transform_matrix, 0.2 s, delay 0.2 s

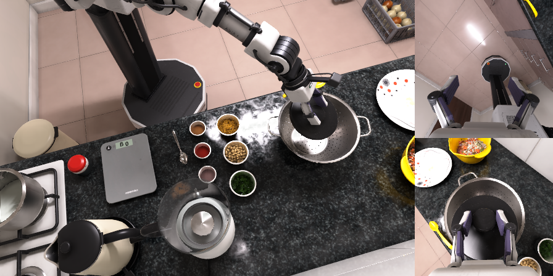R 874 -197 192, 64 4 -77, 6 -100 0, 51. L 564 249 430, 0 0 -100, 0 -100 0, 96. Camera 829 -641 872, -25 31 -92, 86 50 -7
right matrix: 0.766 0.064 0.640 0.874 0.052 -0.998 0.038 -0.197 0.641 0.004 -0.767 0.192; gripper: 0.051
left matrix: 1.000 0.000 -0.002 0.564 0.000 -1.000 0.001 0.249 -0.002 -0.001 -1.000 0.430; gripper: 0.096

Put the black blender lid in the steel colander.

right matrix: 0.764 0.064 0.642 0.878 0.052 -0.998 0.038 -0.197 0.643 0.005 -0.766 0.117; gripper: 0.030
left matrix: 1.000 0.000 -0.001 0.564 0.000 -1.000 0.001 0.249 -0.001 -0.001 -1.000 0.429
